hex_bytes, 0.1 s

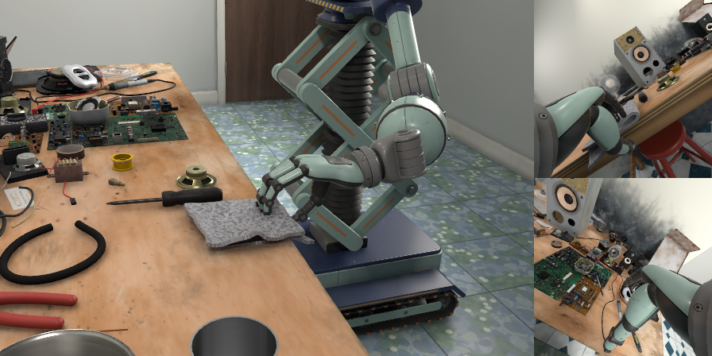R -218 126 1422, 0 100 0, -95 0 -30, 96, tips 15 -12 123, 21 106 124, 4 106 125, -13 107 122. L 27 400 775, -61 77 -18, 74 64 20, 45, tips 15 -17 124, 21 -77 125, 4 -77 125, -13 -77 122. Camera 404, 1 41 91, 100 -2 0

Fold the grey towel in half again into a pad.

8008008008008008000008008008008008008008008008008008008007FF7FC8078008008008748008008008008008008007FB80C800800800
